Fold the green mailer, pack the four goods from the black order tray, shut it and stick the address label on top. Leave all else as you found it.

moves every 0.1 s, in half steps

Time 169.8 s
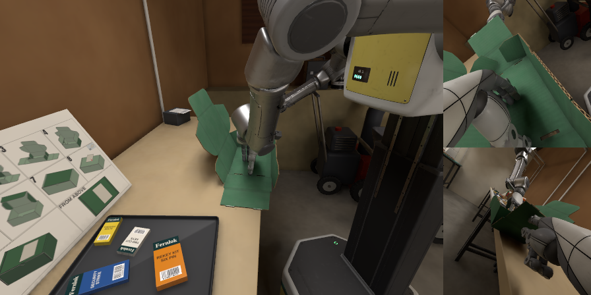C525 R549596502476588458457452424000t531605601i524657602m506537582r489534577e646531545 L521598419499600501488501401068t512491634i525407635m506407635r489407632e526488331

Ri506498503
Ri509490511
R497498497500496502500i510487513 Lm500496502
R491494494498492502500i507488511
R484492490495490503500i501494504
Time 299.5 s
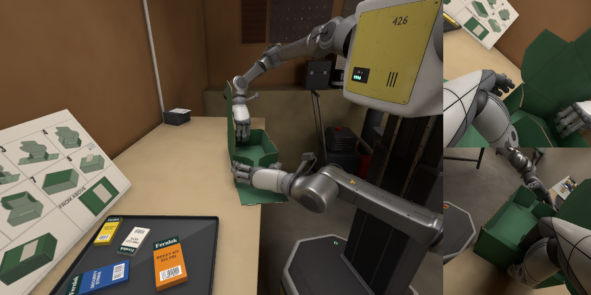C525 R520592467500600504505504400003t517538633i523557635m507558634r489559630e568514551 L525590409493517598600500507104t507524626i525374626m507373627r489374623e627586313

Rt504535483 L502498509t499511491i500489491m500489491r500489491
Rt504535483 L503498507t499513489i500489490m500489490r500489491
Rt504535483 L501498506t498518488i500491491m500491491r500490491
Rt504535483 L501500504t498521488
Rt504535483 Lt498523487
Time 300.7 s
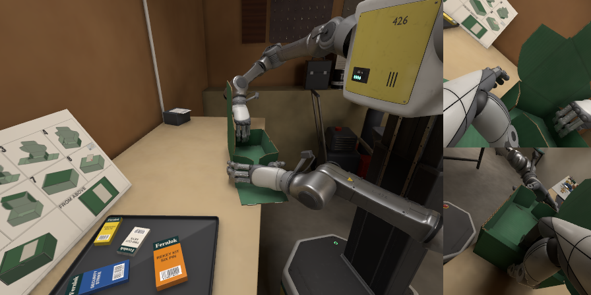C525 R520592467500600504505504400003t517538633i523557635m507558634r489559630e568514551 L525590412493517598600500507104t506539615i525358612m507357612r488357608e627587316

Rt504535483 L500498508
Rt504535483 L502498511
Rt504535483 L502498511
Rt504535483 L500500508
Rt504535483 L500498510500502500500
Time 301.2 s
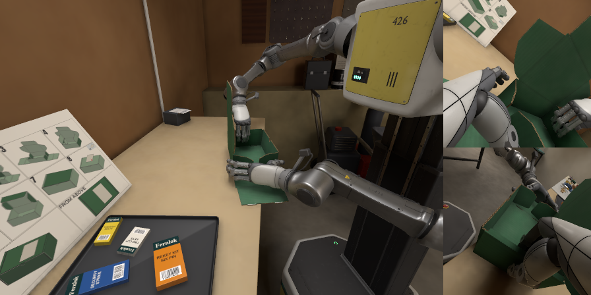C525 R520592467500600504505504400003t517538633i523557635m507558634r489559630e567514551 L525590414493517598600500507104t506539615i525358612m507357612r488357608e627588319

Rt504535483 L502498511
Rt504535483 L502498511
Rt504535483 L500498510
Rt504535483 L500498510
R502498498t504535483i498481491 L503498497
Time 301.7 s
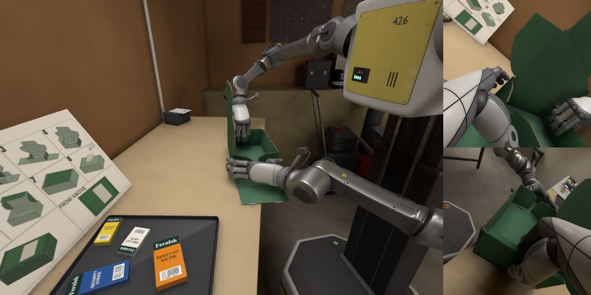C525 R520592467500600504505504400003t517538633i523557634m507558634r489559630e568514551 L524590417494517598600500506104t506540614i525358612m507357612r488357608e625589320

Rt504535483
Rt504535483r500497499
Rt504535483
Rt504535483i494481490
Rt505535483
R502496498t504530487i495484492m499493496r500498499 Lt500499501i500503503m500503503r500504503
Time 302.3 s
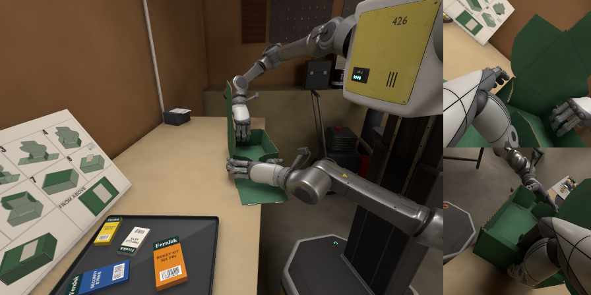C525 R520592467500600504504504400003t517538633i526557635m507558634r489559630e568514551 L525590417494517598600500506104t506539614i525358612m507357612r488357608e626589320

R502492500t503524491i496487494m499494498 L502500500500504500500t500497502i500505505m500505505r500506505
R502488500t503520493i497489495m499495498r500499500 L502500502500506500500m500505505r500505505
R500488500t502518494i499490496m500496498 L501500504500506500500t500496503i500505505m500505505r500504504
R500488500t502516495i500491497r500499500 L503498503500506500500t501494504i500505505m500505505r500504504
R500490500t502515495i499492497m500497498 L504498501i500500499m500505505r500505504
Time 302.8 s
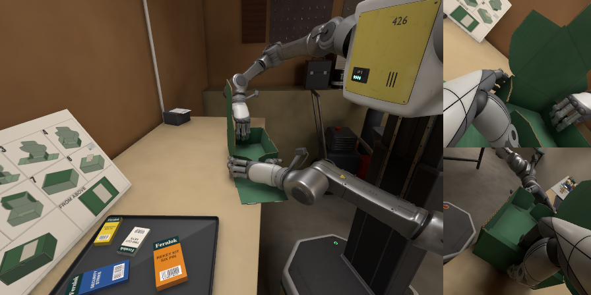C525 R520590467500600504505504400004t516537634i525557635m507559635r489559631e568512551 L525590417499517599600500501104t506536617i525363618m507364620r489364615e621587316

Rt502514496 Lt500495505i500499498m500506505r500505504
Lt500496506i500498498m500501500r500505504
Rt502513496i499493497m500498499 Lt500497504m500502500r500499500
Ri499494497 Lt500498499i500502501m500503500r500501500
Lt499498499i500503502m500504502r500502501
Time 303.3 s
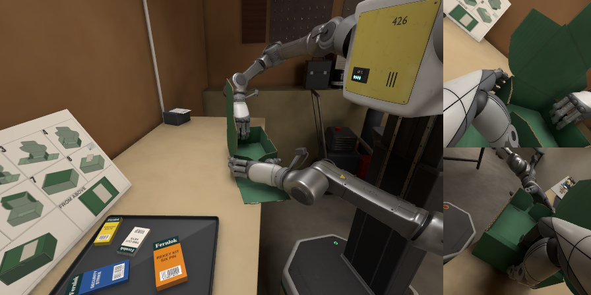C525 R520590468500600504505504400005t516537634i524557635m507559635r488560631e568512551 L525590417499517599600500501104t506534620i525363617m507367622r489367618e621587316

Lt500494501i500504503m500505503r500501501
Rt502510497i500495498 Lt499494503
Rt501504499i500498500m500499500r500499500 Lt499495502r500501501
Rt500499500i500501500m500501500r500501500 Lt499496502i500501501m500504502r500502501
Lt499496502i500501501
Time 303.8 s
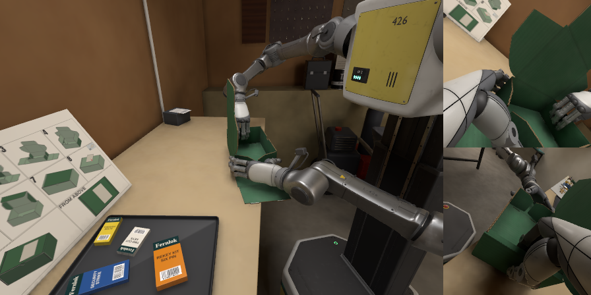C525 R520590468500600504505504400007t516535634i524558635m507559635r488560631e568512551 L525590417499517598600500501104t507531620i525367620m507369623r489368620e621587316

Ri500501500m500501500r500501500 Lt499497502m500504502
Rr500501500 Lt499497502
Lt499497501i500501500
Lt498497501
Rt501504499m500500499 Lt498497501
Rt501505499i499499499 Lt498497501m500504501
